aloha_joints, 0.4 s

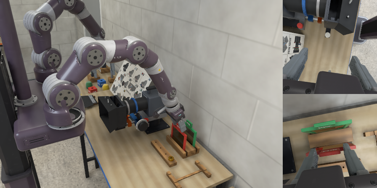R joints -4 44 39 67 -10 9 13, 587 -161 147, 37 0 -93, 0 -100 0, 58. L joints 26 -3 50 95 23 50 -135, 352 256 305, -1 -34 -94, -100 2 0, 94. Torso joints 843. Base. Camera -12 -923 823, 40 79 -47, 89 -45 1
[0.456, -0.054, 0.874, 1.661, 0.409, 0.868, -2.348, 1.00, -0.064, 0.762, 0.673, 1.162, -0.174, 0.162, 0.234, 0.61, 0.843, 0.000, 0.000, 0.000]

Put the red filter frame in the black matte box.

[0.456, -0.054, 0.874, 1.660, 0.409, 0.869, -2.348, 1.00, -0.062, 0.778, 0.671, 1.149, -0.176, 0.158, 0.234, 0.61, 0.843, 0.000, 0.000, 0.000]
